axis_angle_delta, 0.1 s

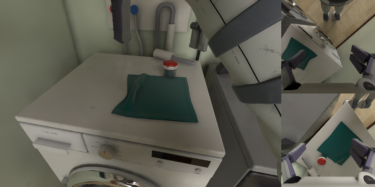R 350 -425 1043, -2 0 -100, 1 100 0, 120. L 276 -54 1120, 0 0 -100, 0 100 0, 120. Camera 130 -48 1167, 68 -44 -59, -55 -84 0

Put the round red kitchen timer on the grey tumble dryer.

right position: 0.1 -0.3 -2.1; rotation: 0.24 0.94 -0.23 5.6; gripper: 12.0
left position: 0.0 0.0 0.0
